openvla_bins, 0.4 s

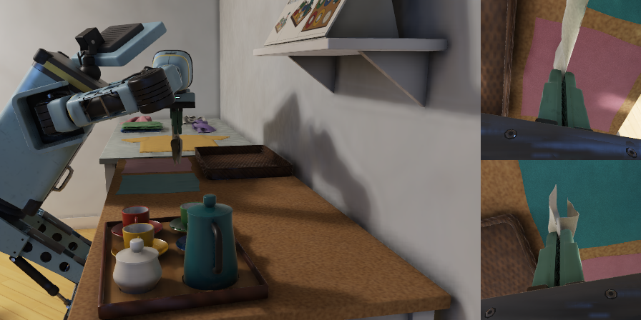R -201 -95 1505, 0 98 20, -98 4 -19, 2. L -235 -134 1689, 0 98 20, -98 4 -18, 2. Base. Camera 378, 0 -98 -20

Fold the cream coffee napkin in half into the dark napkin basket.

128 128 128 128 128 128 4 128 128 128 128 128 128 6 130 146 128
